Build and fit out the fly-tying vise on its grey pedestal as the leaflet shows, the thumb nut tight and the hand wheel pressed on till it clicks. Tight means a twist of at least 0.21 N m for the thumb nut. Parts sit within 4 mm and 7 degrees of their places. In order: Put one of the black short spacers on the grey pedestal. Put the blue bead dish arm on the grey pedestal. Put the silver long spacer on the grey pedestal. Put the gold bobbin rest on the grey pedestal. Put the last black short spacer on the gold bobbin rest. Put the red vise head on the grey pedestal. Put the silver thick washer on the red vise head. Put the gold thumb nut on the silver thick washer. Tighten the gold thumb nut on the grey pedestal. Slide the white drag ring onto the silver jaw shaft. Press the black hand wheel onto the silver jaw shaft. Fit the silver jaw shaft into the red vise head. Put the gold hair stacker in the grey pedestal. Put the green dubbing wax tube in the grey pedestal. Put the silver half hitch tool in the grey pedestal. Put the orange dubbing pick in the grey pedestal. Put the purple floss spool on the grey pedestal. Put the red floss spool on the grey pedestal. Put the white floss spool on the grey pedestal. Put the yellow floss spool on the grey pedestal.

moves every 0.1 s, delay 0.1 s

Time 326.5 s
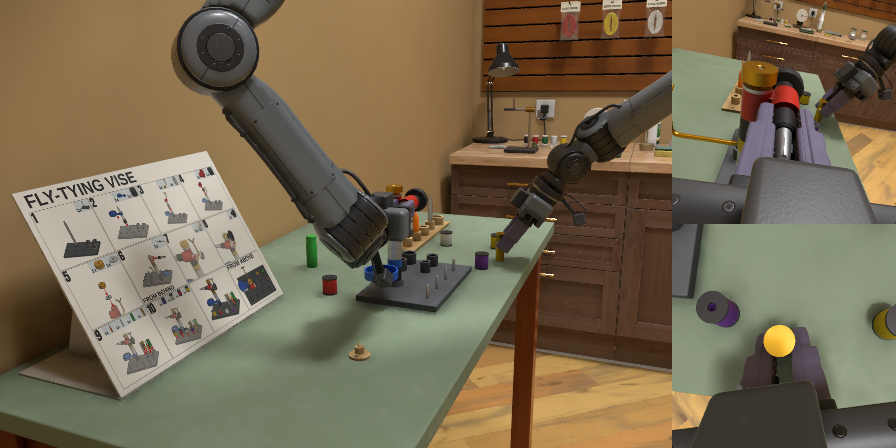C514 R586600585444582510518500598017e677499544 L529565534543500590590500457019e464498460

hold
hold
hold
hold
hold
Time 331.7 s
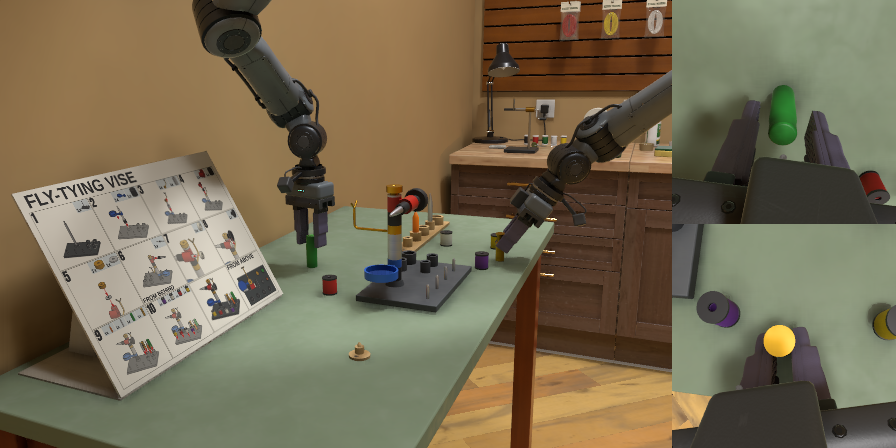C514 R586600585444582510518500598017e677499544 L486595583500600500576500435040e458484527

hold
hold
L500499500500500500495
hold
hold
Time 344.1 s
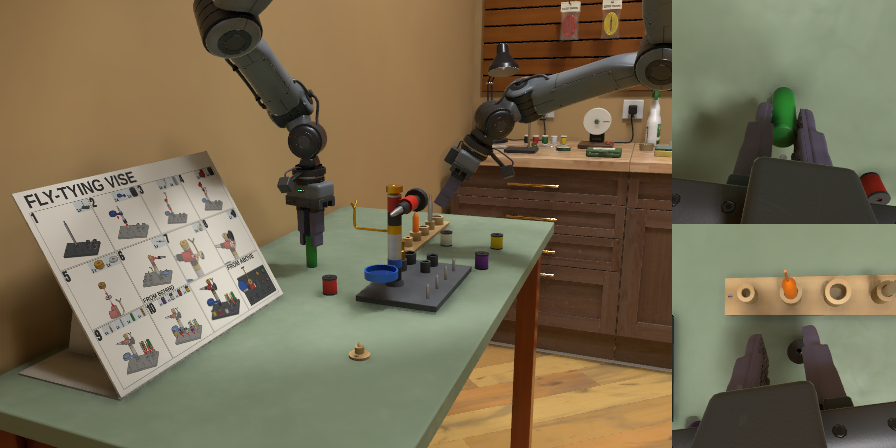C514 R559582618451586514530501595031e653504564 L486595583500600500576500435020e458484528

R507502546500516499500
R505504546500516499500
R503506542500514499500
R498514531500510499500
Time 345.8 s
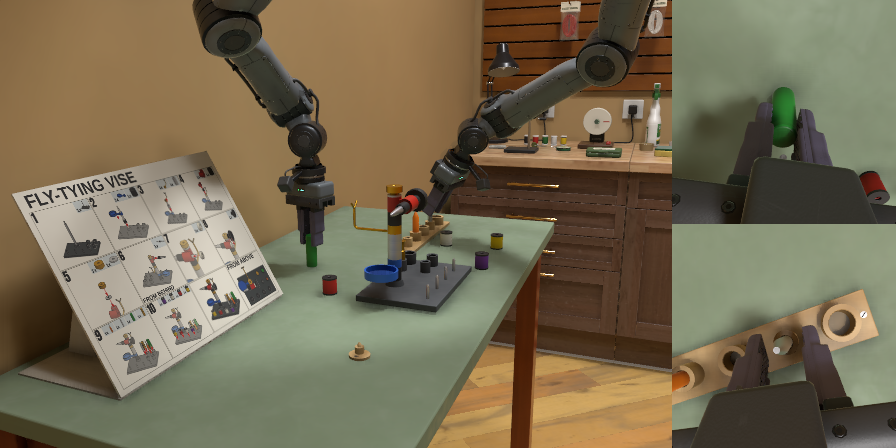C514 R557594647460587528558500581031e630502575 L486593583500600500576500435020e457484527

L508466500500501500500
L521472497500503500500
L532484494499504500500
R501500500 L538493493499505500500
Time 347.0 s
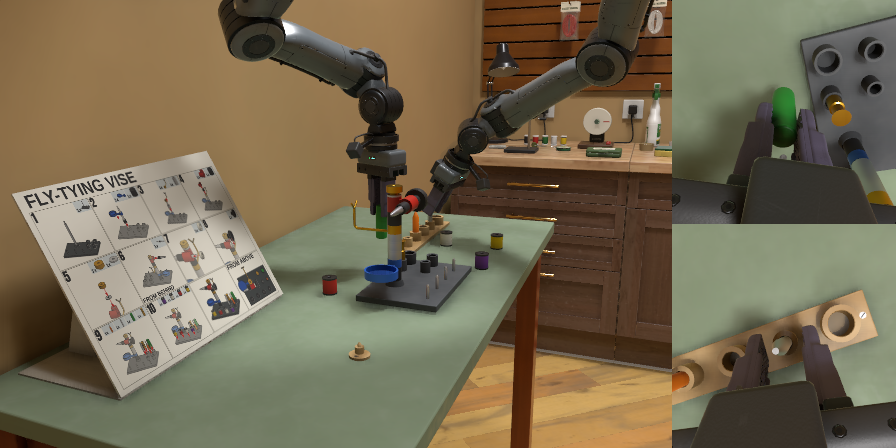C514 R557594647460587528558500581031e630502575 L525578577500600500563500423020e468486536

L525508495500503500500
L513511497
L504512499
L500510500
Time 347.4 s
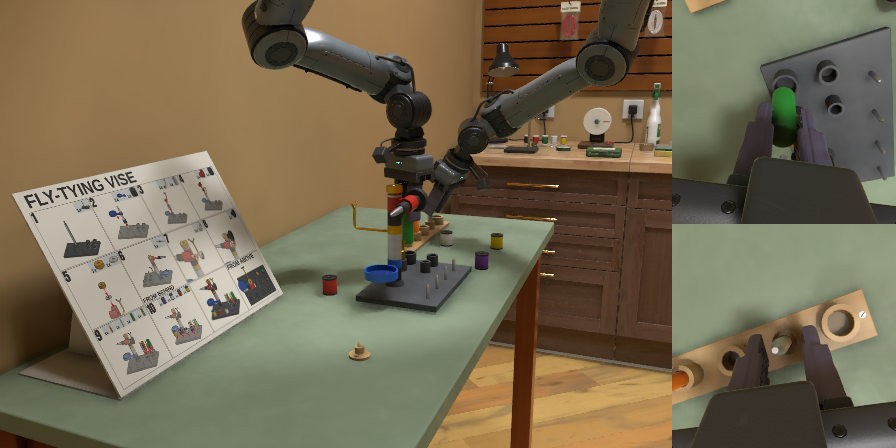C514 R557594647460587528558500581031e630502575 L536581575500600500560500420020e476490538

L499506499
hold
L499501499
hold
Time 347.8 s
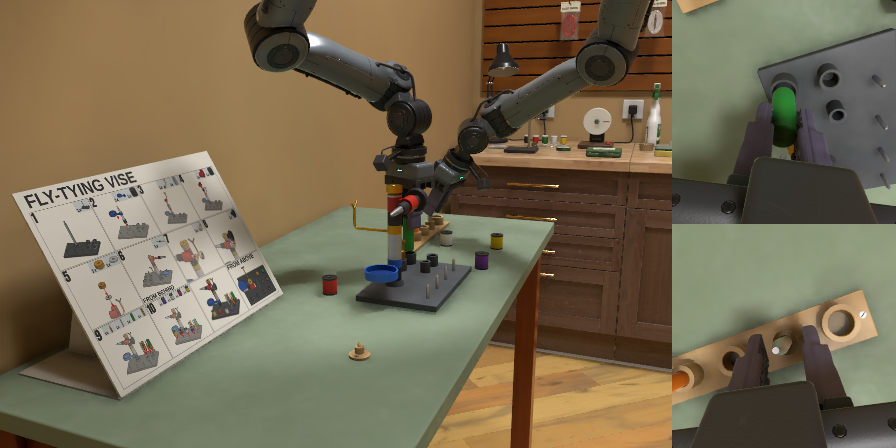C514 R557594647460587528558500581031e630502575 L536584574500600500560500420020e476491537

hold
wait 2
L501501501
hold
L501502500
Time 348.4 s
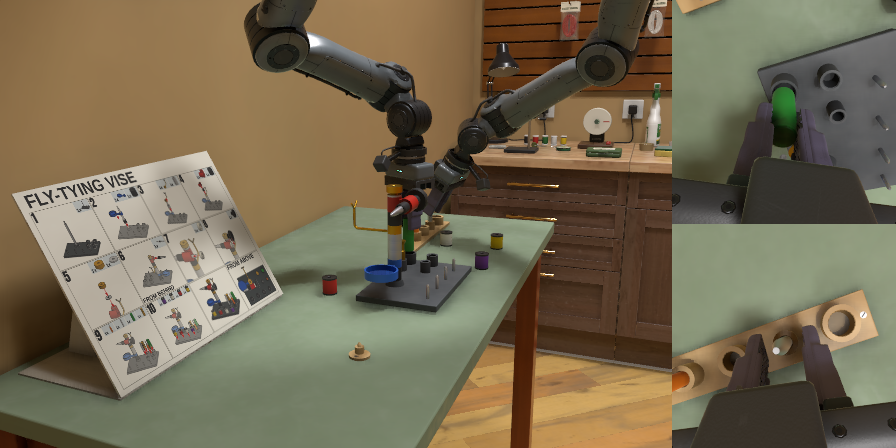C514 R557594647460587528558500581031e630502575 L536585575500600500560500420020e477491537

hold
L501502500
L501502501
L500502500
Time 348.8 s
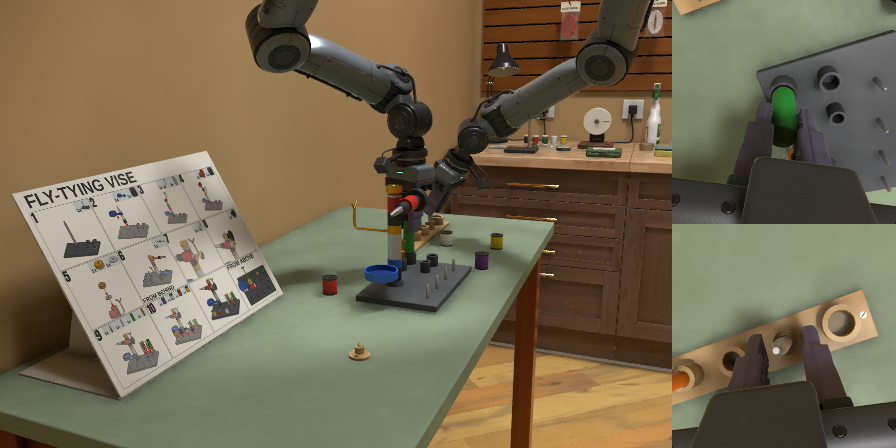C514 R557594647460587528558500581031e630502575 L536585575500600500560500420020e477491537

L500502500
L499502501
L500503501
L500504500
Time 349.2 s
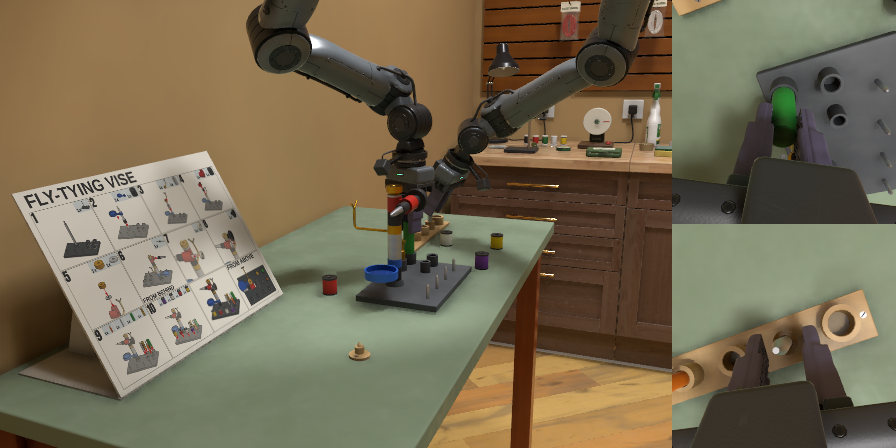C514 R557594647460587528558500581031e630502575 L536586575500600500560500420020e477491537

L500505499
L500505499
L500504499
L500504500
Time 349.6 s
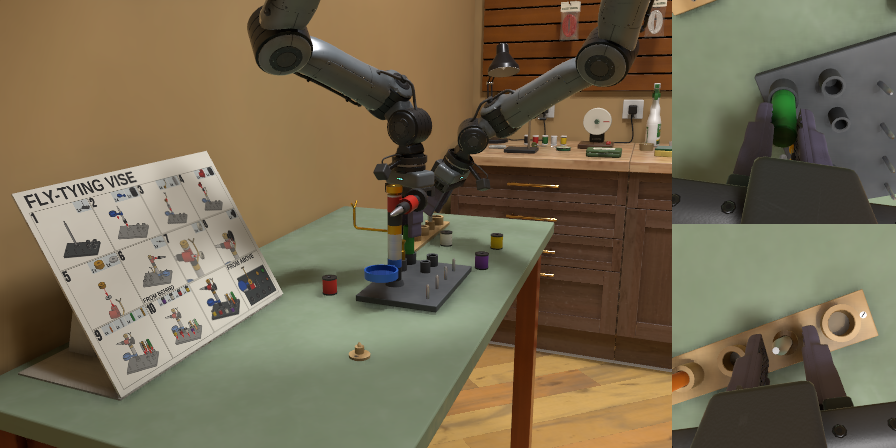C514 R557594647460587528558500581031e630502575 L536589574500600500560500420020e478492537

L500504499
L500503499
L500502499
L500502499
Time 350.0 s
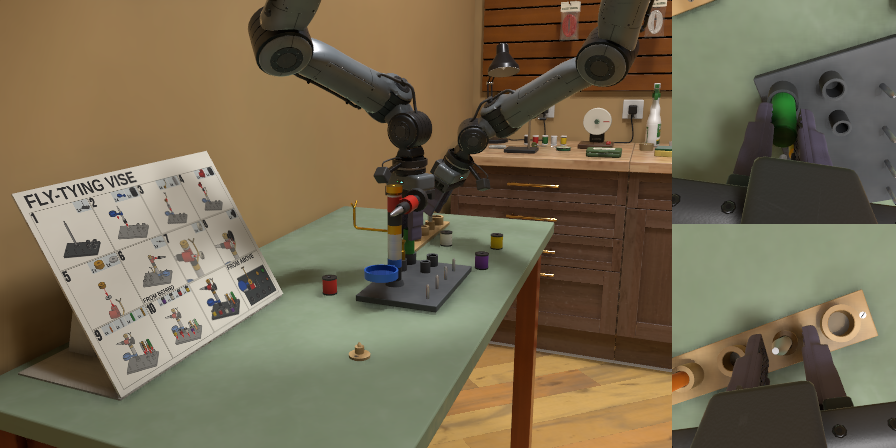C514 R557594647460587528558500581031e630502575 L536590574500600501560500420020e478492537

hold
L501501499
L501502499
L500502500
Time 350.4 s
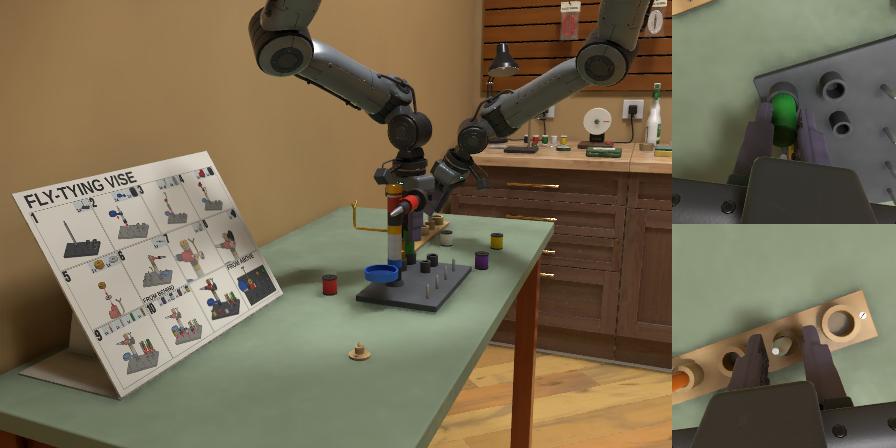C514 R557594648460587528558500581031e630502575 L536591574500600501560501420020e478492536

hold
hold
R499501501
R498502502
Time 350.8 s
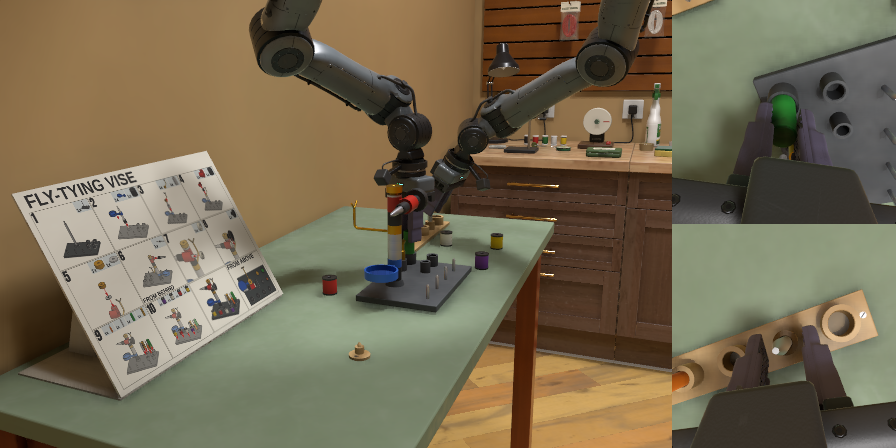C514 R557594647460587528558500581031e630502575 L536591574500600500560500420020e479493537

R497502502
R497501501
R498502500
R499502501
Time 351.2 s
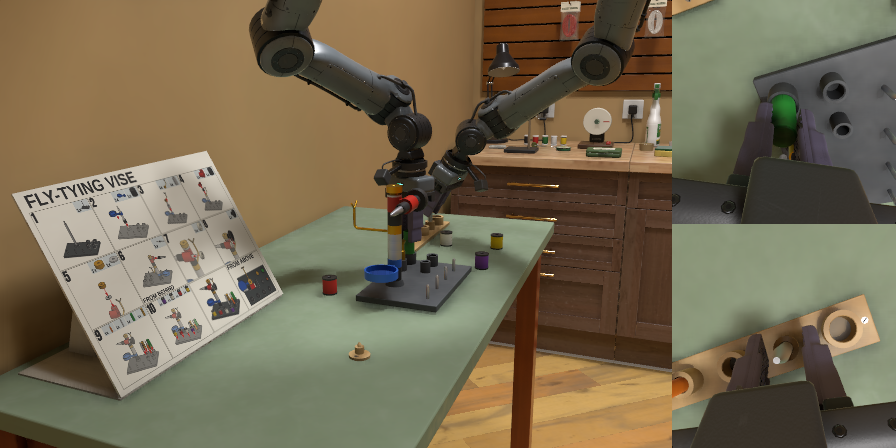C514 R556594648460587528558500581031e628502576 L536591574500600500560500420020e479493537

hold
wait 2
R500500499500500500495
R499500499
hold
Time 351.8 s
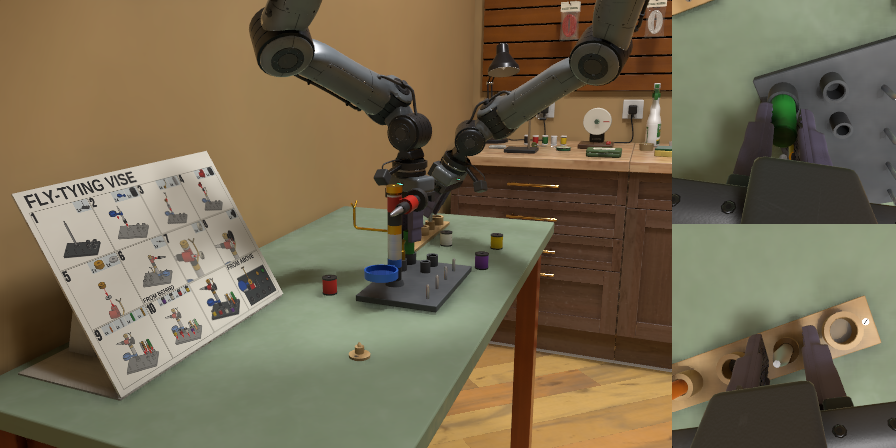C514 R556595648460587528558500581031e628501576 L536591574500600500560500420020e479493537

hold
R500500500500500500495
hold
R500500500500500500495
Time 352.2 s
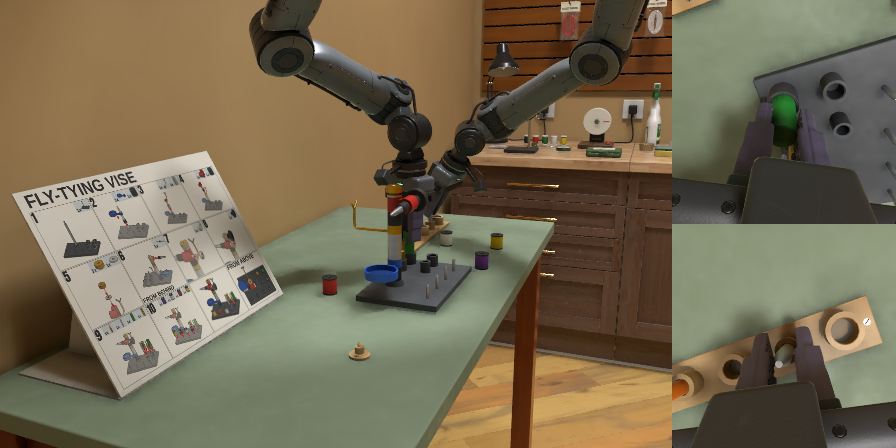C514 R556595648460587528558500581021e627501576 L536591574500600500560500420020e479493537

hold
R500500500500500500495
hold
R500500500500500500496
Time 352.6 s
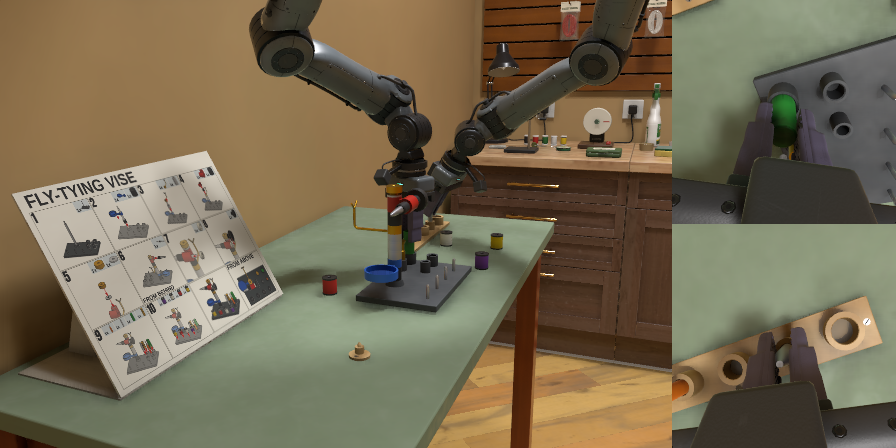C514 R556595648460587528558500581013e627501576 L536591574500600500560500420020e479493537

hold
R500500500500500500494
hold
R501501499500500500494
R500501499500500500494
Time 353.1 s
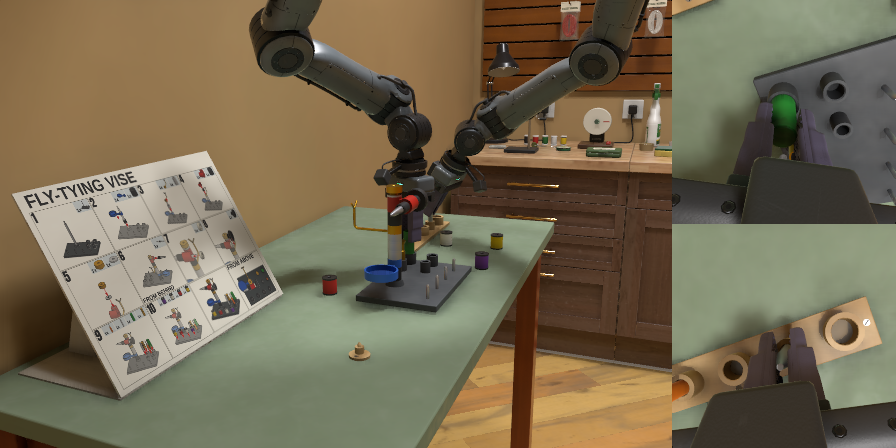C514 R555595648460587528558500581012e627501576 L536591574500600500560500420020e479493537

R500501499500500500494
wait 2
L500501499500500500523
hold
L500500499
hold
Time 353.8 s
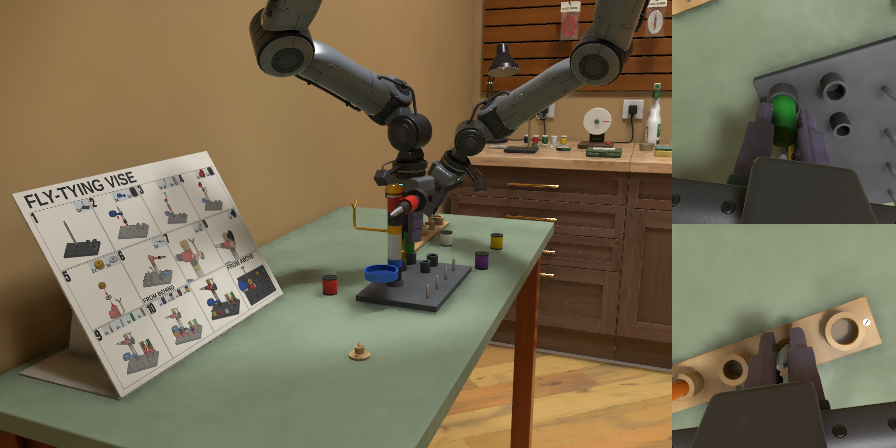C514 R555595648460587528558500581011e628502576 L536591574500600500560500420020e479493536

hold
L500500500
hold
hold
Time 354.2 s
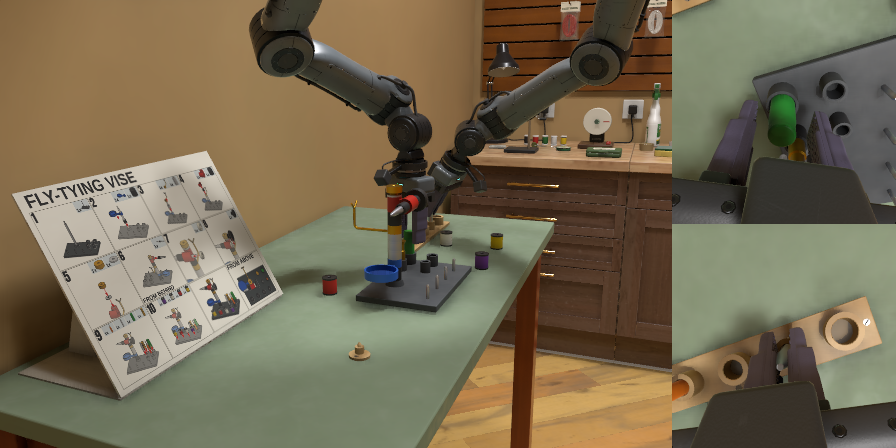C514 R555595648460587528558500581011e628502576 L536591574500600500560500420043e479493536

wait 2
L500489500
L498479501
R500501500 L485475504500499499500
L471476507501497499500e472485497
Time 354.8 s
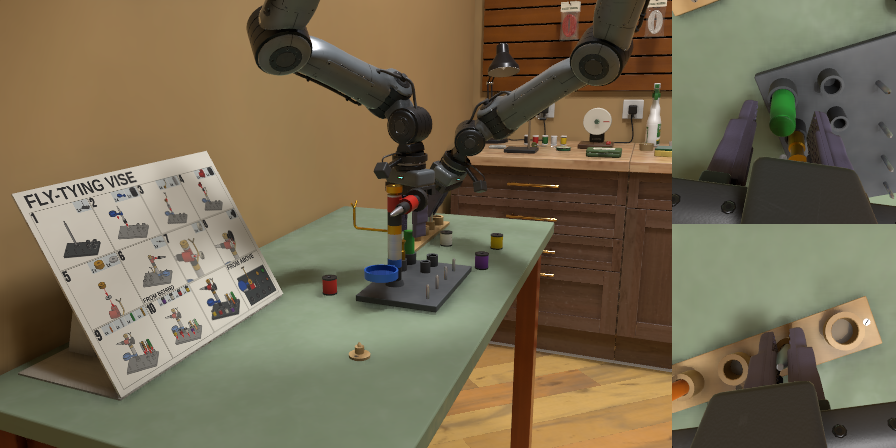C514 R556595648460587528558500581011e628502576 L536586575500600500560500420043e477491537

L460484510501496498500
L456492511502495497500
L453494506503494497500
L453494501503493496500
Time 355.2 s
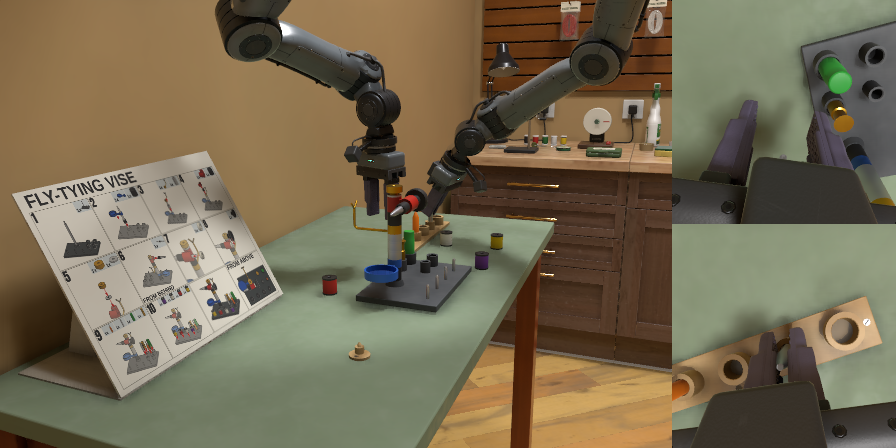C514 R556595648460587528558500581011e628502576 L520579579503600503564500423043e464485533

L455496492505493495500
L458498481507492494500
L465501470508492493500
L473504464508492492500
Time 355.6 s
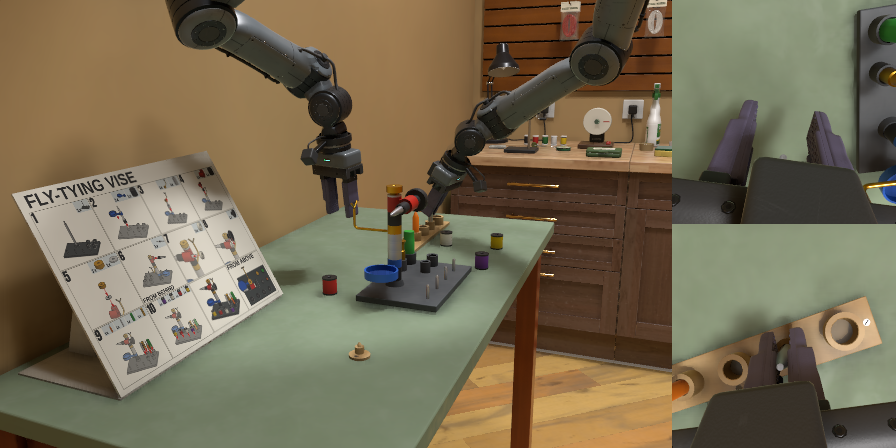C514 R556595648460587528558500581011e628502576 L500577575509599511573501431043e447480516

L477505460509492492500e474480443
L479506459509492493500
L488512457509491493500
L499518456509491493500
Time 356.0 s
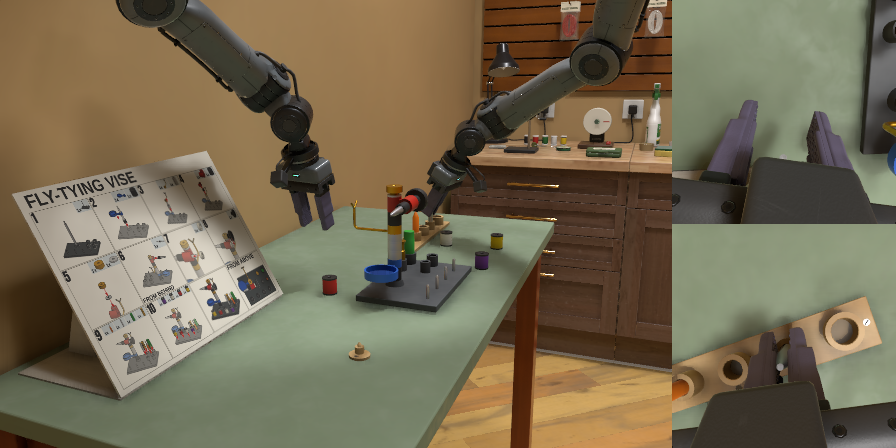C514 R555595648460587528558500581011e628502576 L489579558518595525581501441043e436472491

L508522458508492494500
L514525466507493496500
L515529482505495497500
L513531496503497498500
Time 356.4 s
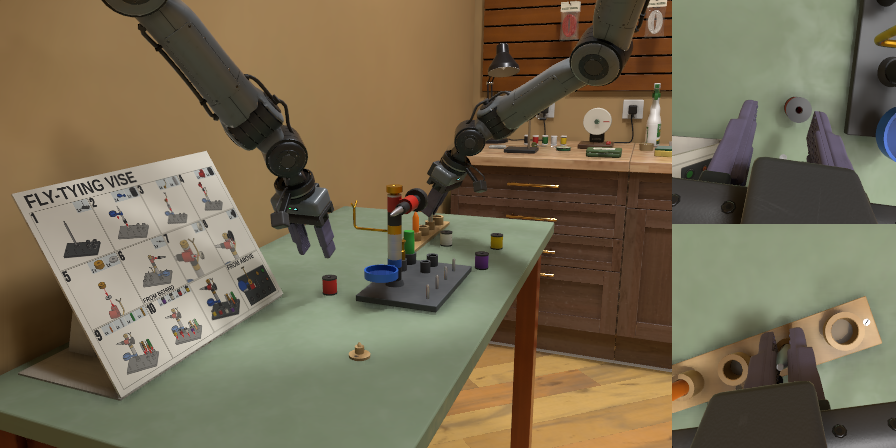C514 R555595648460587528558500581011e628502576 L492588541521590539587500451043e436472476

L508526504
L505518506
L502510505
L501506502
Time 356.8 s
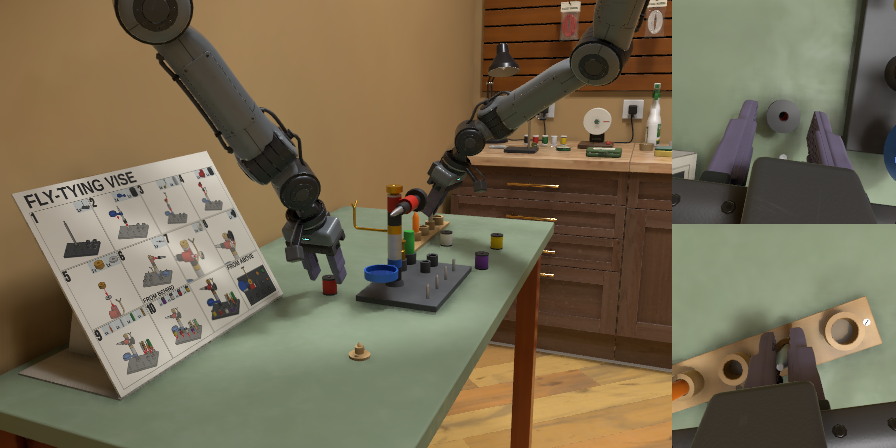C514 R556595648460587528558500581011e628502576 L495599541522588542589500454043e442481478

L501503500
L501502500
hold
hold
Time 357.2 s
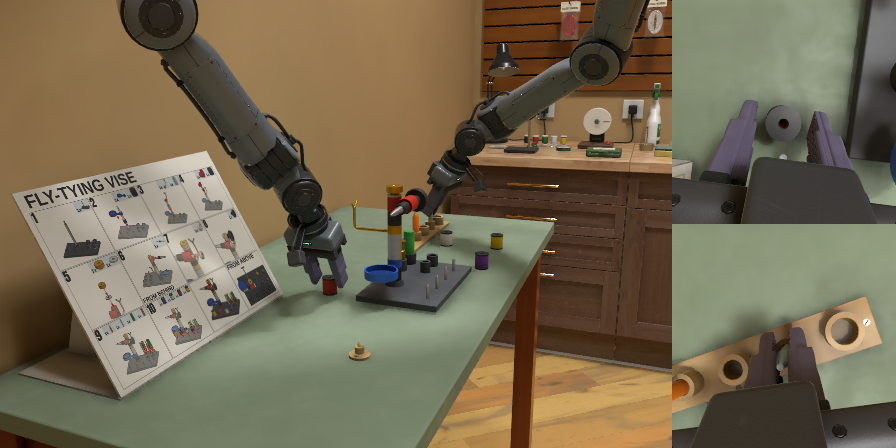C514 R556595648460587528558500581011e628502576 L496601542522588542589500454043e443482479

L500500500
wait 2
R500499500
R500496500
R499492500
R499490500
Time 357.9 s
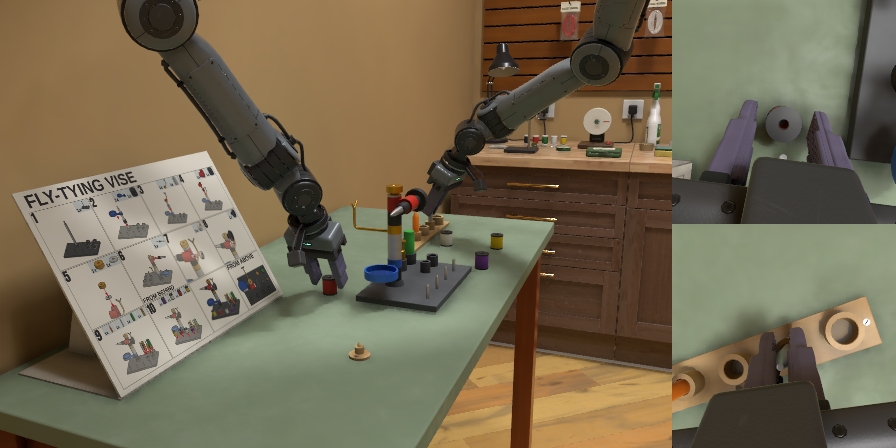C514 R555594648460587528558500581011e628502576 L496601542522588542589500454043e443483479

R499488500
R500486499
R500483499
R501480498
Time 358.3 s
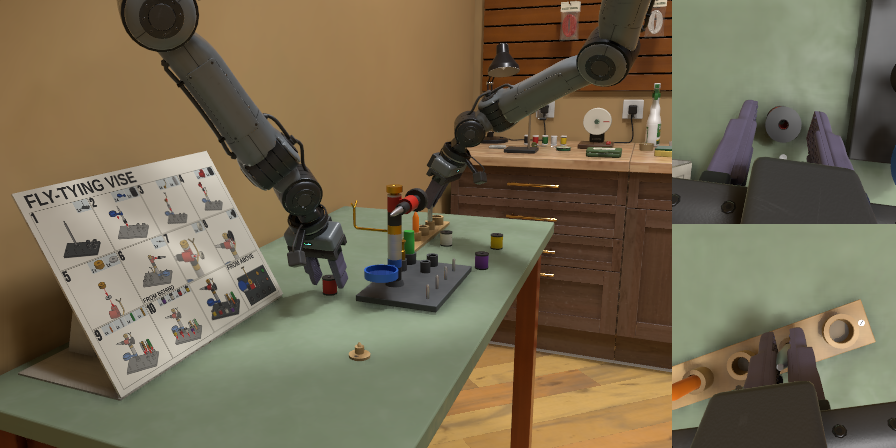C514 R555589648460587528558500581011e631502575 L496601542522588542589500454043e443483479

R505481485500496500500
R511487470500492500500
R513494461500490501500
R511499459500489501500
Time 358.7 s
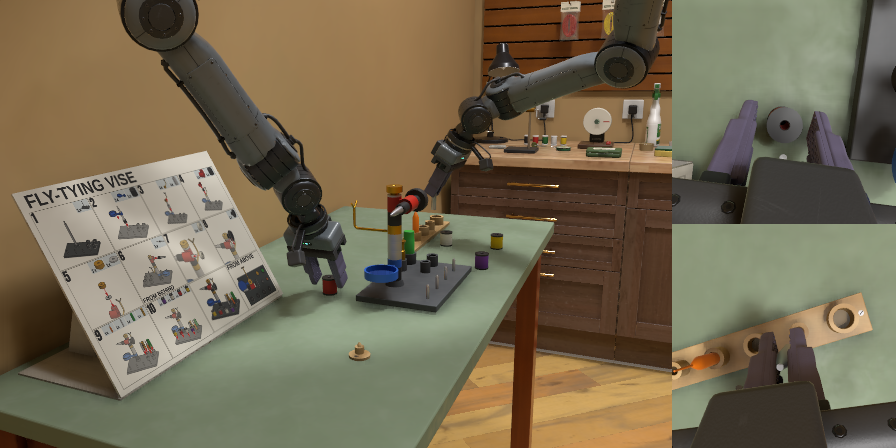C514 R558581641459587526553500585011e641503572 L496601542522588542589500454043e443483479

R508501457499489500500e527500485
R505501455499489500500
R500501454500488500500
R495501455500488501500
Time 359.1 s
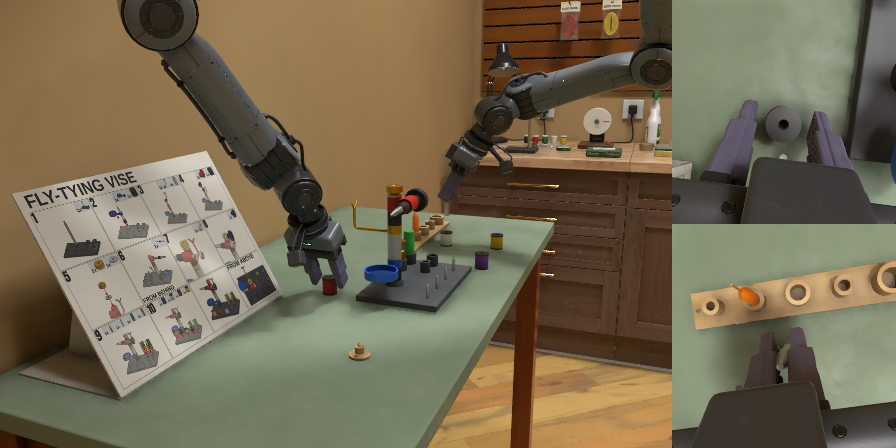C514 R562581622455587519539500592011e653504565 L496601542522588542589500454043e443482479

R491501456500489500500
R487500458500489500500
R485500458500489500500
R485500458500490500500
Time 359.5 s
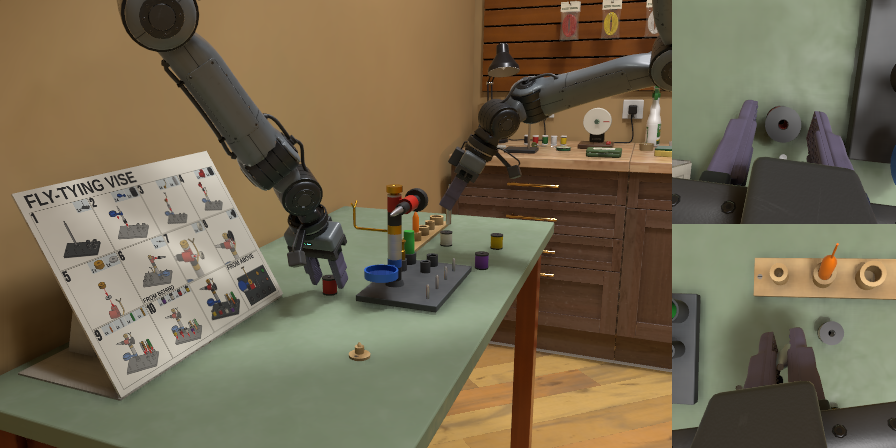C514 R559581603452587511522500598011e657505559 L496601542522588541589500454043e443483479

R484500458499490500500
R482500458499489500500
R482500458500489500500
R483500458500490500500
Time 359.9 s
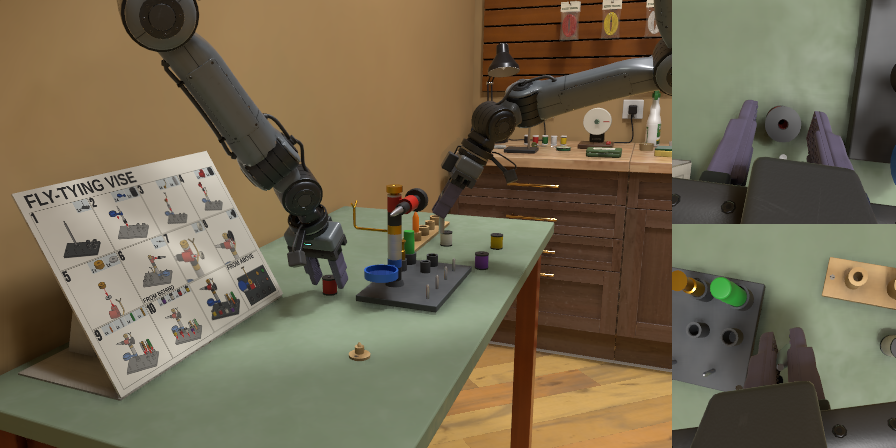C514 R552581584451587502506500600011e656507555 L496601542522588542589500454043e443483479

R483499459500490500500
R482499461500490500500
R485503467500491500500
R489507474500493500500
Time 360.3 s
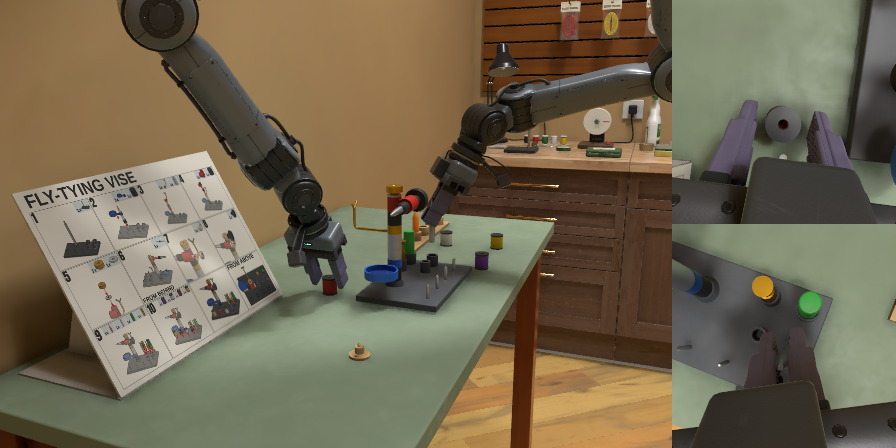C514 R544581566451587495490500600011e653509552 L496601542522588542589500454043e443483479

R495511486
R499513495
R500511500500500500500
R500506501
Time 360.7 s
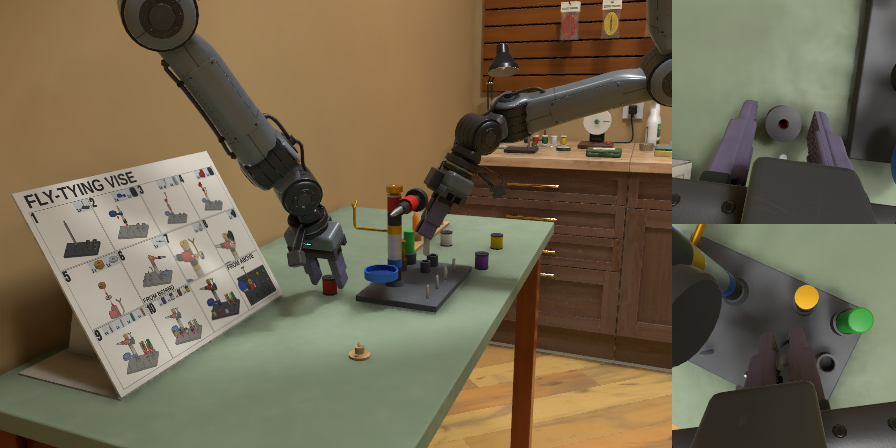C514 R542585559452587492484500599011e650511550 L496601542522588542589500454043e443483479

R500502501
R500501500
hold
hold
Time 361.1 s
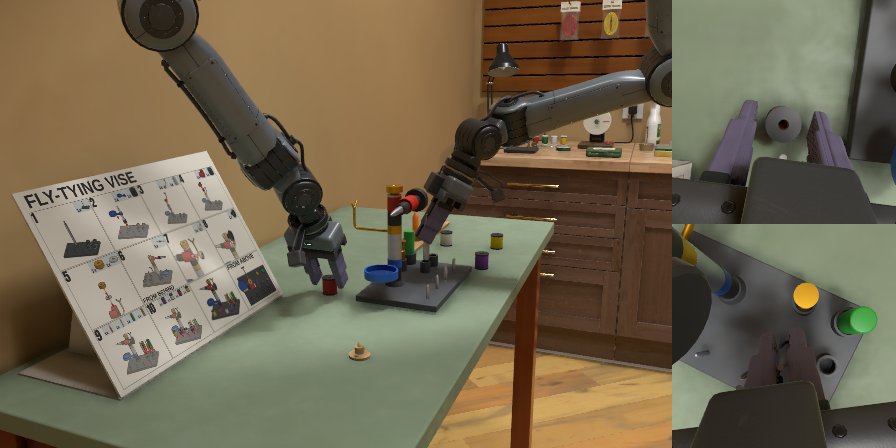C514 R541587559452587492484500599011e649511550 L496601542522588542589500454043e443483479

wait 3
R500500499
R500501499
R500502500
hold
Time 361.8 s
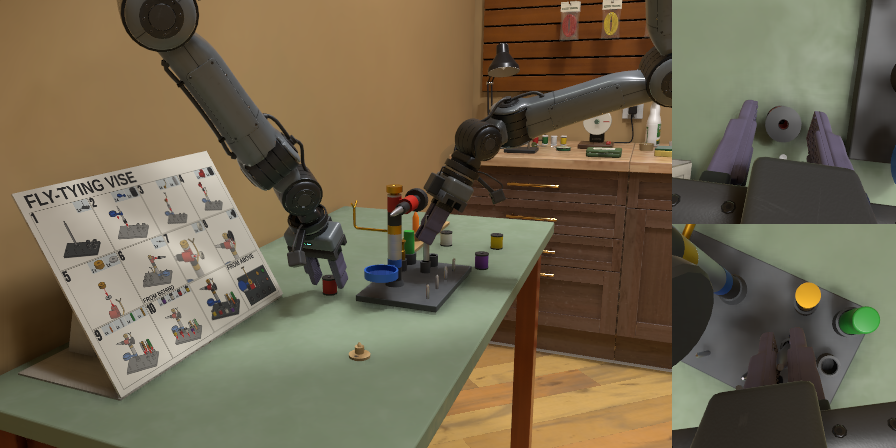C514 R541587558452587492484500599011e649511550 L496601542522588542589500454043e443483479

R500502500
hold
R501502500
R501503501
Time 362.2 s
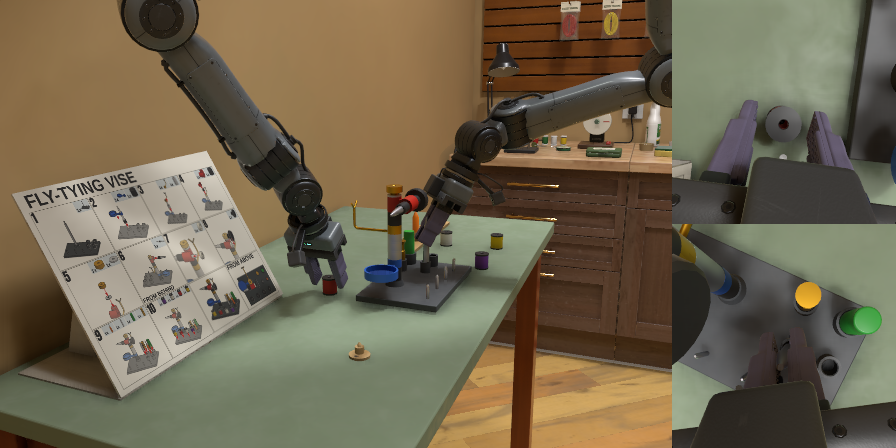C514 R541588559452587492484500599011e649511550 L496601542522588542589500454043e443483479

R501504500
R501504500
R501504500
R501505500
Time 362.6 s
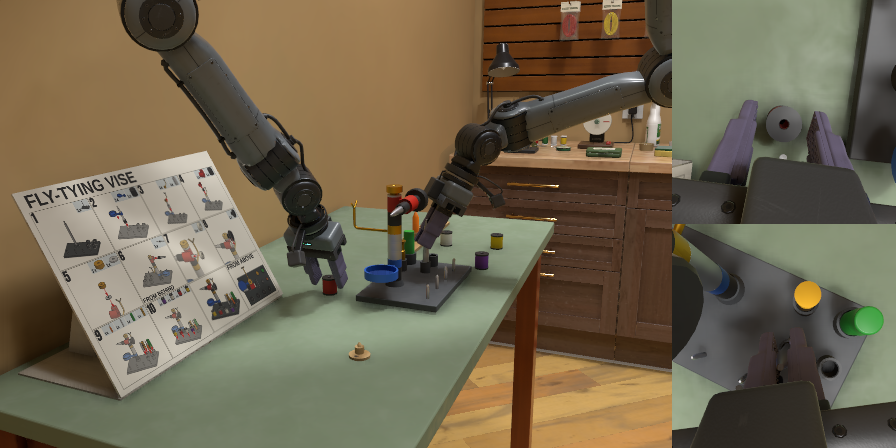C514 R541589559451587492484500599011e649511550 L496601542522588542589500454043e443483479

R501505499
R501505499
R501505499
R502504499
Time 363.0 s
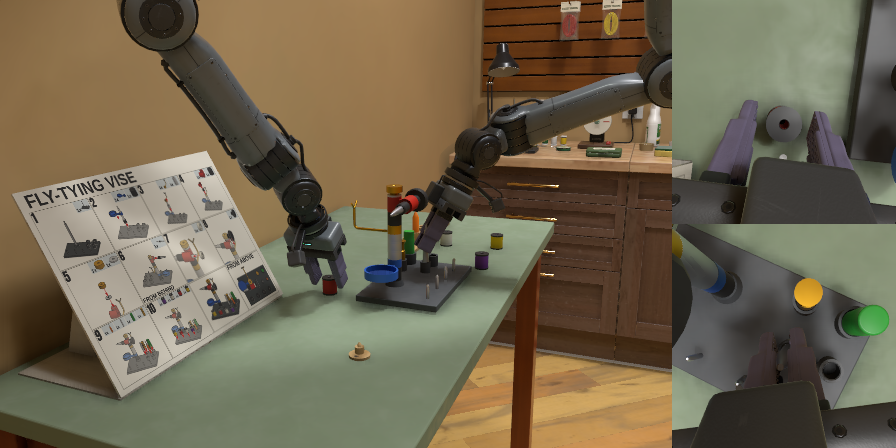C514 R541592559451587492484500599011e648511549 L496601542522588542589500454043e443483479

R502503500
hold
R501502499
R501502499
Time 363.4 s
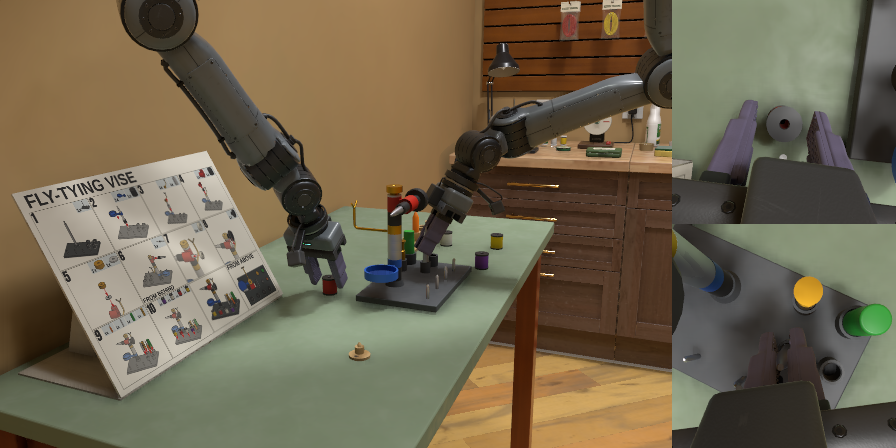C514 R541593559451587492484500599011e648511549 L496601542522588542589500454043e443483479

hold
R501501499
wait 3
R501500499500500499520
hold
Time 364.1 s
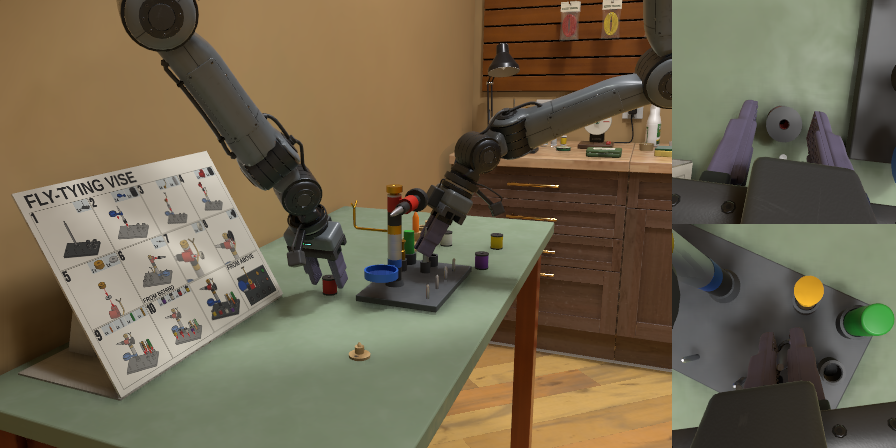C514 R541593559452587492484500599011e648511549 L496601542522588542589500454043e443483479

hold
hold
R500500499
hold
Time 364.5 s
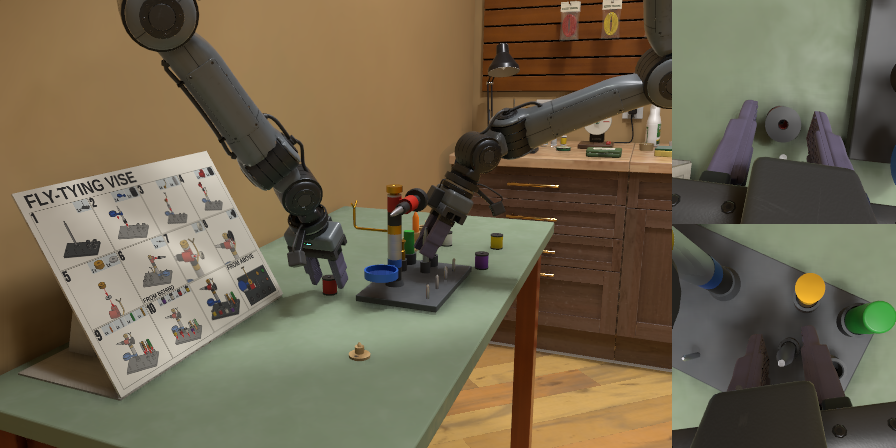C514 R542593558452588492484500599031e648511549 L496601542522588542589500454043e443483479

hold
hold
R509495502
R518489506
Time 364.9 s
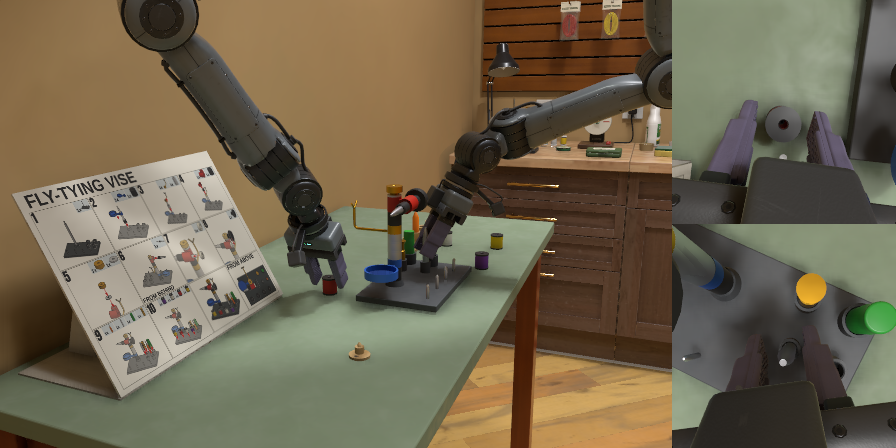C514 R542593558452588492484500599031e648511549 L496601542522588542589500454043e443483479

R527486513500502500500
R528485521500505500500
R519489533499510500500
R508493543499514501500
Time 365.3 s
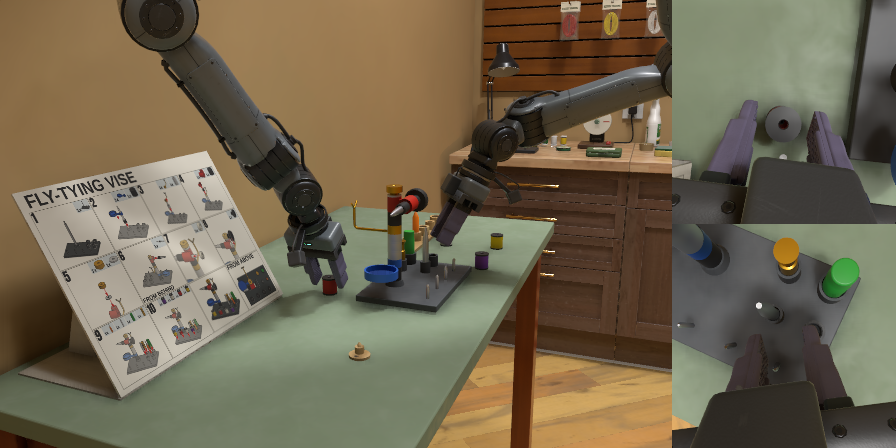C514 R552588564452588494488500599031e658508550 L496601542522588542589500454043e443483479

R503496549500516501500
R505498550500516500500
R506498550500516500500
R505497549501516500500e494498511
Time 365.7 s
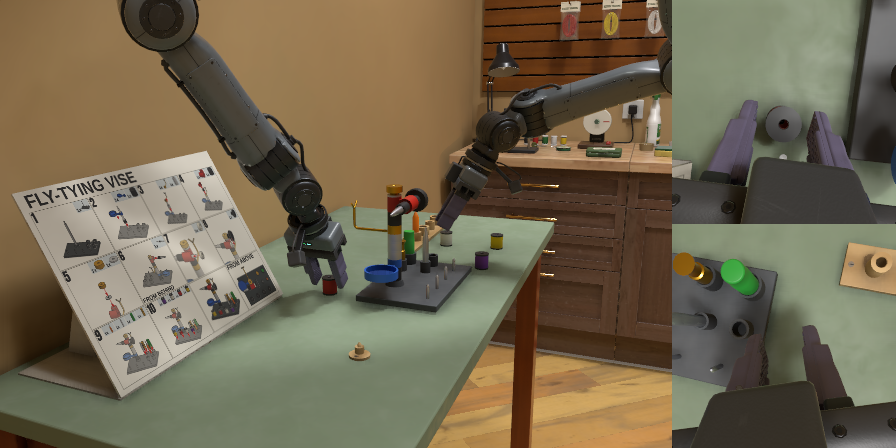C514 R555586584451587505511501599031e658507553 L496601542522588542589500454043e443483479

R502496548500516500500
R498496548500514500500
R489496546500511500500
R482498543501509500500
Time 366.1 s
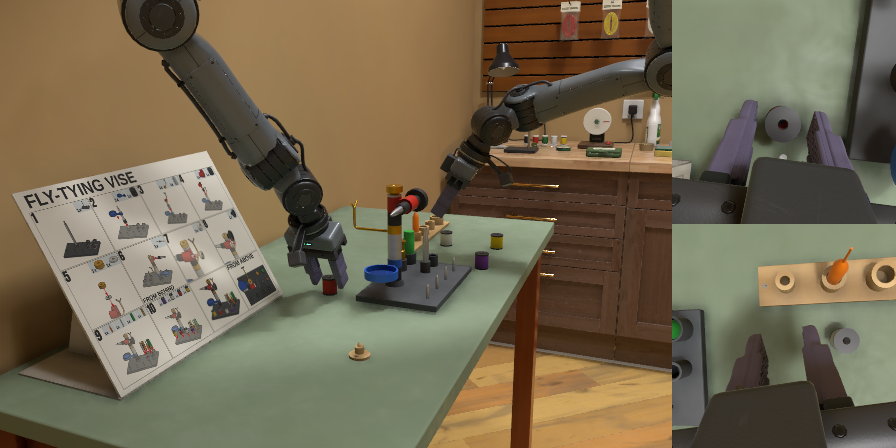C514 R555584606453587516533501594031e653507558 L496601542522588542589500454043e443482479

R482506532501506499500
R486515520500503499500
R489518511500501500500
R492516506
